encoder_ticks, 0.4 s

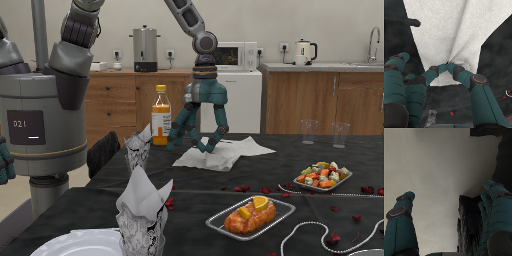R joints -20 63 5 76 -29 53 -48, 742 125 48, 0 0 -100, 0 100 0, 202, tips 0 -119 232, 37 116 235, 0 116 235, -37 116 235. L joints 18 37 -58 112 45 32 150, 301 729 15, 1 3 -100, 33 94 3, 0, tips 0 12 232, 37 -124 232, 0 -12 235, -37 -124 232. Torso joints 25. Camera 1581 775 364, -97 -7 -22, -8 100 0
1823,2765,2101,2914,1719,2647,1505,202,0,-119,232,37,116,235,0,116,235,-37,116,235,2258,2470,1390,3325,2564,2411,3755,0,0,12,232,37,-124,232,0,-12,235,-37,-124,232,25

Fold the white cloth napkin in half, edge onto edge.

1823,2765,2101,2915,1718,2645,1506,202,0,-119,232,37,116,235,0,116,235,-37,116,235,2258,2461,1411,3371,2585,2374,3731,0,0,-18,217,37,-124,232,0,32,210,-37,-125,232,25
